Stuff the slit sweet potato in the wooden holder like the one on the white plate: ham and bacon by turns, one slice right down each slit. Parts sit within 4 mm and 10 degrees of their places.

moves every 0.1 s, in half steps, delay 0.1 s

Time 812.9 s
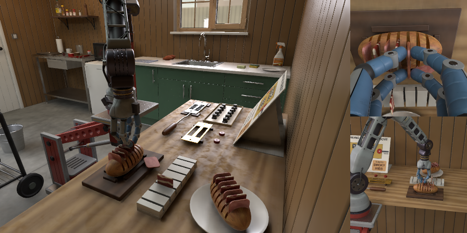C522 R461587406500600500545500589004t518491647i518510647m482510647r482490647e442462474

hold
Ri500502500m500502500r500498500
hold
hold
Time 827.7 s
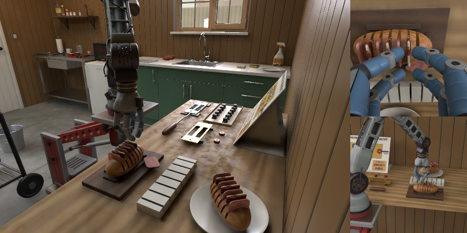C522 R463583409500600501544500590010t518487646i518513646m482513647r482487647e442460479

R517500495506480505500t500489500i500512500m500512500r500489500
R526500495506476507500t500489500i500512500m500512500r500488500
R532500497506474507500t500489500i500512500m500512500r500488500
R536502496508474506500t500491500i500510500m500510500r500490500
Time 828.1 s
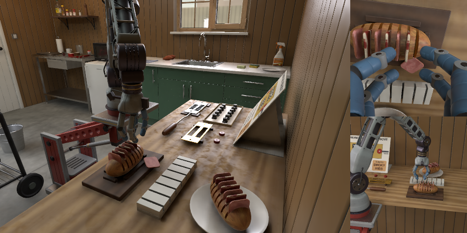C522 R467583409496600504530498595036t518474646i518526646m482525646r482475646e445461476

R538500493508472506500t500494500r500493500
R538498493509472508500
R540500494509470508500
R538500495509470508500
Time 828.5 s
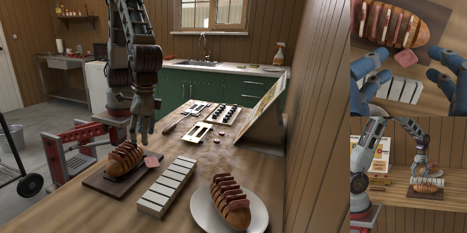C522 R474583408489599508511493599054t518465646i518535646m482535646r482465646e451465472

R540504494509470508500
R538510495506472507500
R534516494506472507500
R526524497508472506500
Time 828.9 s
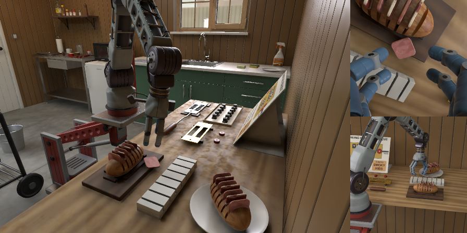C522 R482584407482598511490487599055t518465646i518535646m482535646r482465646e457469469

R518530497508474506500
R506534500506476507500
R499536502506478505500
R492538502506482505500
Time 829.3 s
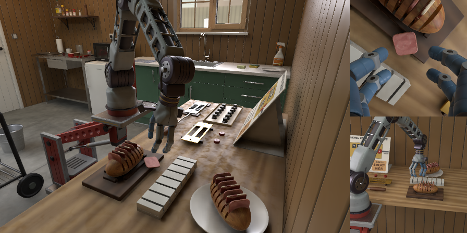C522 R486590406475596512473481594055t518465646i518535646m482535646r482465646e463473465

R490538501504486505500
R492536500501490504500
R495532504500496500500
R497526503
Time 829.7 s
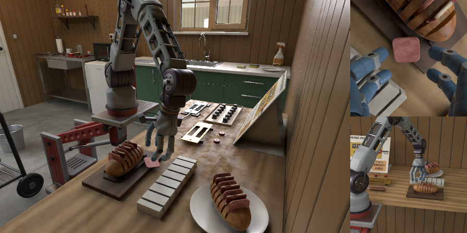C522 R484597406471595511463478590055t518465646i518535646m482535646r482465646e465477461

R496520501
R496514501
R496510501
hold
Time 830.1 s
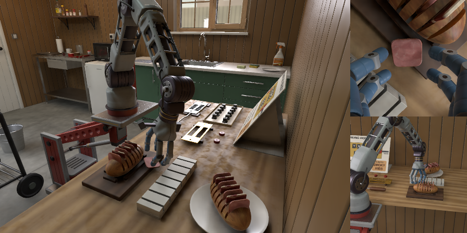C522 R483602407471595512463478590055t518465646i518535646m482535646r482465646e466478460

hold
hold
R500502500
R498504499
R498506499
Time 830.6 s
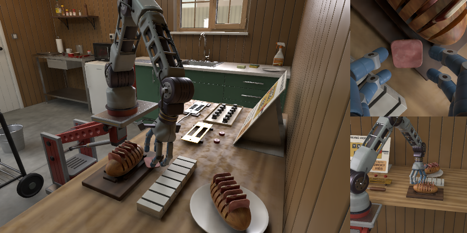C522 R483602407471595511463478590055t518465646i518535646m482535646r482465646e466479460

R498508501
R498510501
R498510499
R496512499
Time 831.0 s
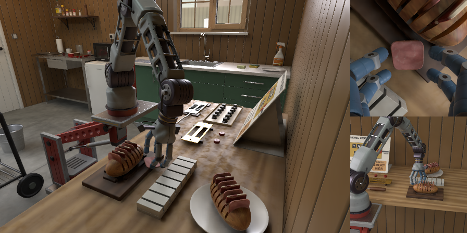C522 R482604407471595511463478590055t518465646i518535646m482535646r482465646e466479459

R496512501
R496510501
R498508501
R498508501
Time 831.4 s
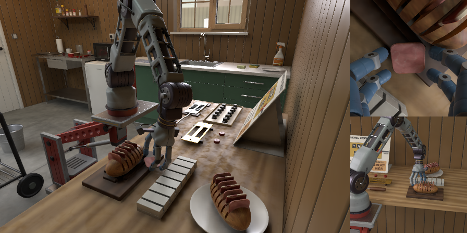C522 R482606407471595512463478590055t518465646i518535646m482535646r482465646e466480458

R501506502
hold
hold
hold
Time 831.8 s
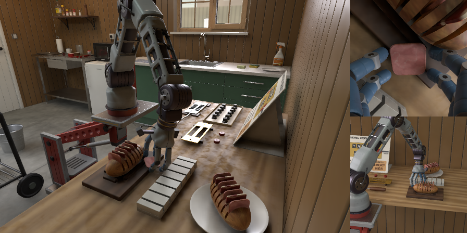C522 R482607407471595512463478590055t518465646i518535646m482535646r482465646e466481458

Rt500503500i500497500m500497500r500503500
Rt500505500i500495500m500495500r500505500
hold
R499502498t500505500i500495500m500495500r500505500
Rt500499500i500501500m500495500r500505500
Rt500499500
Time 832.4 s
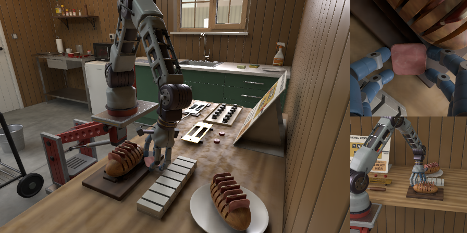C522 R482607407471595512463478590048t518468647i518532647m482533646r482469646e466481458

hold
Rm500495500
hold
hold
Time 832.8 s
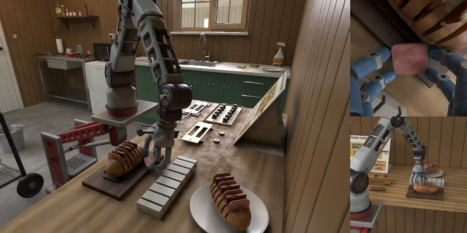C522 R482607407471595512463478590050t518467647i518534647m482533647r482472646e466481457

Rm500495500
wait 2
Rt500504499i500495499m500495499r500504499
Rt500507499i500490498m500490498r500509498
Rt500506499
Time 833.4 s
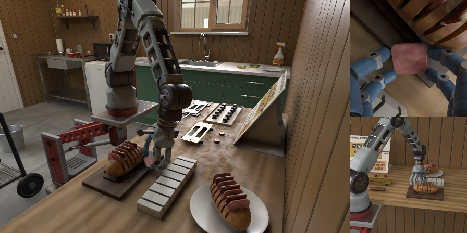C522 R482607407471595512463477590049t518468646i518533646m482533647r482473646e466481457

Rt500505499
Ri500490498
R500502500m500494499
R500500500
R502498499
R501496498
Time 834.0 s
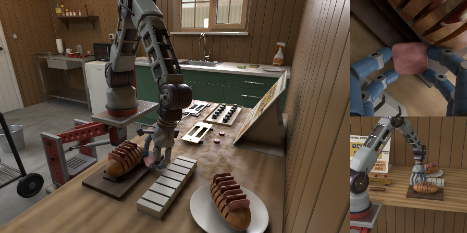C522 R482607407471595512463478590046t518470646i518532646m482528646r482476646e466481457

R501496498
R500496500t500505499i500493499m500498500
R500496500t500506499i500493499m500497500r500505499
R502492499
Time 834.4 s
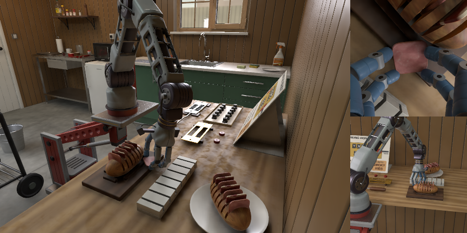C522 R482606407471595512463478590042t518472646i518529646m482526646r482478645e466480458

R504494499i500492499
Rm500496499
Rr500503500
Ri500491498
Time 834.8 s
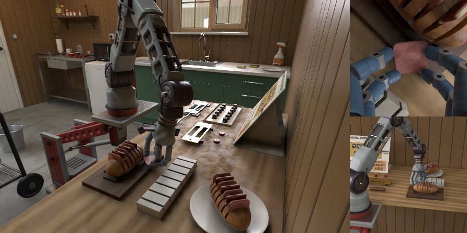C522 R482605407471595511463478590041t519472646i518529646m482526646r482480645e466480458

hold
Rt500503500i500496500m500496500r500499500
R501500502t500497501i500505502m500504501r500491501
R503498503
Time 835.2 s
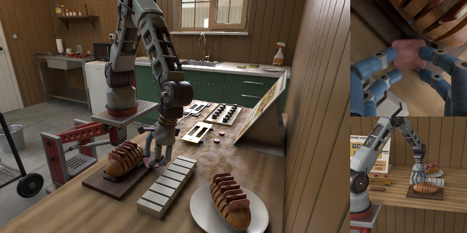C522 R482605407471595511463478590029t519477645i518522645m482522645r482481645e466480458

R506496505i500504501m500505501
R506496505499500498500
R508498506
R509498510499502496500
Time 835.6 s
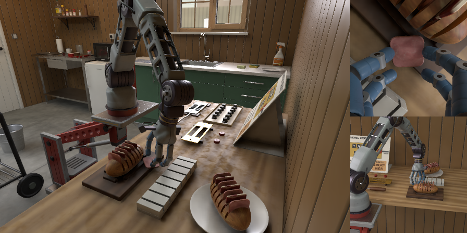C522 R483605408472595511463479590037t519474646i518527646m482527646r482473646e466479459

R512498511499502496500
R510496514498502494500
R512498513496502495500
R513498515496502493500
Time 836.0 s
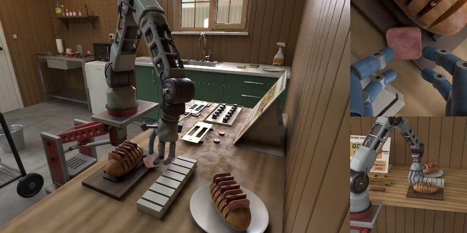C522 R486604410475596511464481591037t519474646i518527646m482527646r482473646e466478461

R513502517498502492500
R512500519498502492500
R510500520496502493500
R508498521495502491500
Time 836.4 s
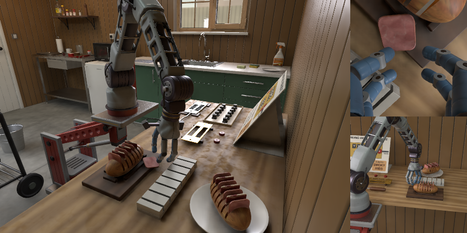C522 R489604414480598508464485592037t519474646i518527646m482527646r482473646e466476464

R506500521497504490500
R508498521497504490500
R509500518495502491500
R508500521496502493500
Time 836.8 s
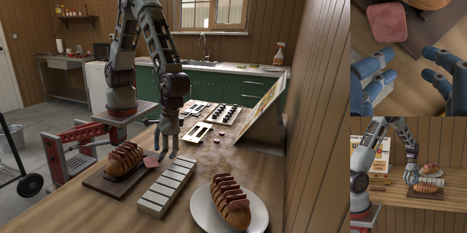C522 R490604418486599506465490593037t519474646i518527646m482527646r482473646e465472467

R509500518496502493500
R509500518498504492500
R509502518497504490500
R509502518498502492500
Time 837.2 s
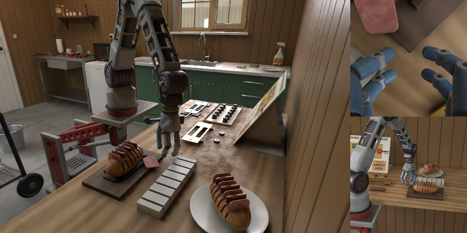C522 R492604422492600504467494594037t519474646i518527646m482527646r482473646e464470470

R509500518496502493500
R511500518496502495500
R511500518498502494500
R511504518498500494500
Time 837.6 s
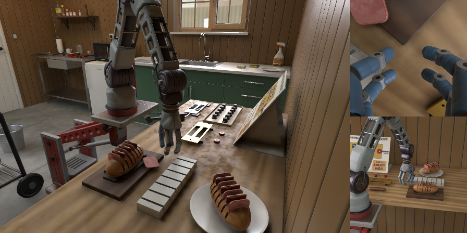C522 R495604425497600501468498595037t519474646i518527646m482527646r482473646e463468473

R509506516
R509508516499502496500
R509506516
R506504515
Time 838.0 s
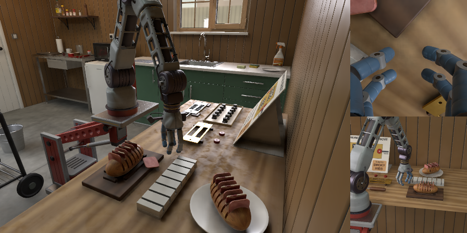C522 R497606429500600500469500595037t519474646i518527646m482527646r482473646e464468474

R506504515
R504504513
R505502509
R504502505
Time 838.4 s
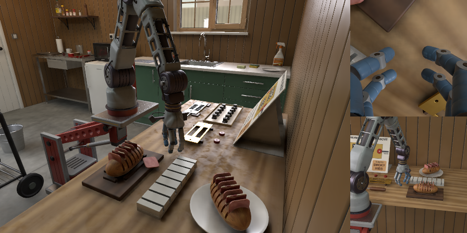C522 R498607432500600500469500595037t519474646i518527646m482527646r482473646e464467476

R503502503
hold
R501500502
hold
hold
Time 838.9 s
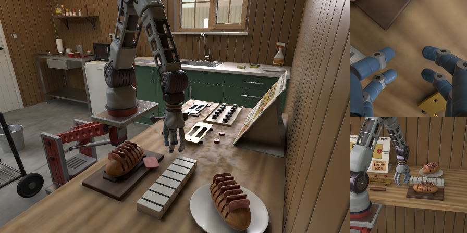C522 R498607432500600500469500595037t519474646i518527646m482527646r482473646e465467476

hold
R499496498499504502500t500495500i500504500m500504500r500496500
R501494496499508504500t500492500i500508500m500508500r500492500
R500490492500512506500t500489500i500511500m500511500r500490500
R497488490500514508500m500508500
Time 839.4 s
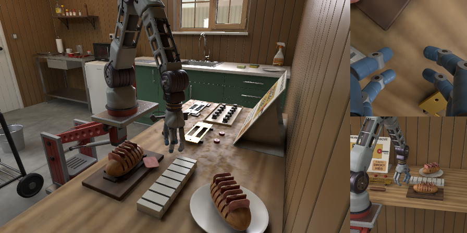C522 R498606432498600500471500596044t519469646i518530647m482530646r482470646e465467476

R495482489500516508500
R495478485500518508500
R492476479501520510500
R491476476501520510500
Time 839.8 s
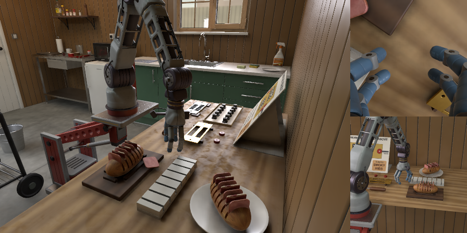C522 R497603430493600501483498598060t519462646i518538646m482537646r482463646e465467477

R488478472501520510500
R485482469501520510500
R482490468501522512500
R482496466501522512500
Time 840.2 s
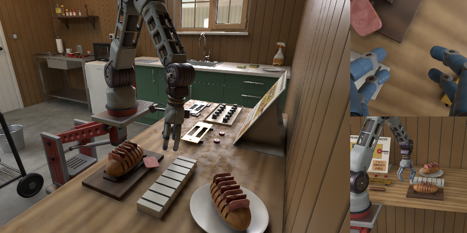C522 R495598424486599503497497600060t519462646i518538646m482538646r482463646e464468475

R484500465501522512500
R484500465499522511500
R483500463499520511500
R483500463501520510500
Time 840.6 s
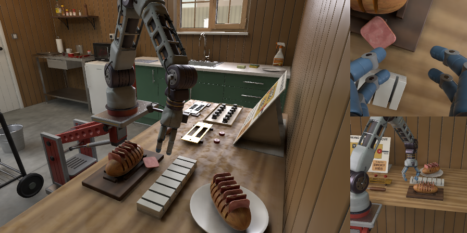C522 R491597417479597506514496599060t519462646i518538646m482538646r482463646e465471470

R484500465501520510500
R482500466501518510500
R480506468500516508500
R481512472500516508500
